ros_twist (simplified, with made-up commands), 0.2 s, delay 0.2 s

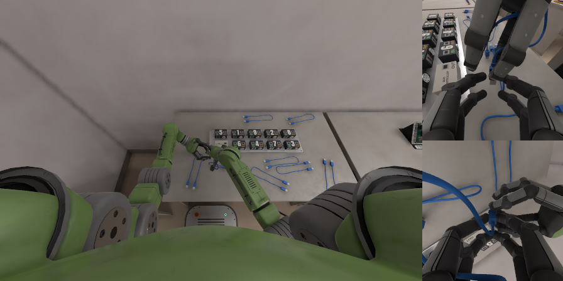R 443 -13 106, 48 26 -84, 31 84 44, 6, tips 18 -11 145, 18 11 145, -18 5 147, -18 -4 147. L 438 17 79, -29 -77 -57, -94 34 1, 22, tips 18 19 147, 18 -19 147, -18 -18 147, -18 18 147. Base. Head 0 60. Camera 99 0 851, 49 0 -87, 0 -100 0

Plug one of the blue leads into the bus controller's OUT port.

right_twist: {linear: {x: 0.030, y: -0.031, z: -0.001}, angular: {x: -0.04, y: 0.26, z: -0.33}}
right_gripper: {position: 0.000}
right_thumb: {thumb_x: 0.000, thumb_y: 0.000, thumb_z: 0.000}
right_index: {index_x: 0.000, index_y: 0.000, index_z: 0.000}
right_middle: {middle_x: 0.000, middle_y: 0.000, middle_z: 0.000}
right_ring: {ring_x: 0.000, ring_y: 0.000, ring_z: 0.000}
left_twist: {linear: {x: 0.045, y: 0.163, z: 0.086}, angular: {x: 0.00, y: 0.00, z: 0.00}}
left_gripper: {position: 0.026}
left_thumb: {thumb_x: 0.000, thumb_y: 0.000, thumb_z: 0.000}
left_index: {index_x: 0.000, index_y: 0.000, index_z: 0.000}
left_middle: {middle_x: 0.000, middle_y: -0.005, middle_z: 0.001}
left_ring: {ring_x: 0.000, ring_y: 0.005, ring_z: 0.001}
cmd_vel: {linear: {x: 0.000, y: 0.000}, angular: {z: 0.00}}
head: {pan: 0.00, tilt: 0.00}
